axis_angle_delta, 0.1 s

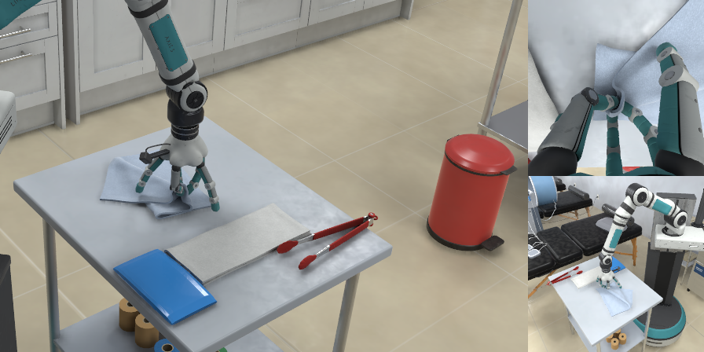R 343 -414 37, -1 0 -100, 98 -21 -1, 5, tips 0 -8 141, 89 -29 145, 7 9 143, -11 5 143, -89 -29 145. Camera -1278 -594 1179, 83 0 -55, 6 -99 9

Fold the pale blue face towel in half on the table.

position: 0.0 -0.1 -0.8; rotation: -0.21 -0.75 -0.63 0.2; gripper: 0.0; thumb: 0.0 1.5 -1.1; index: 0.1 0.0 -0.1; middle: -1.0 -1.4 -1.1; ring: 1.5 -1.0 -1.1; little: -0.1 0.0 0.0
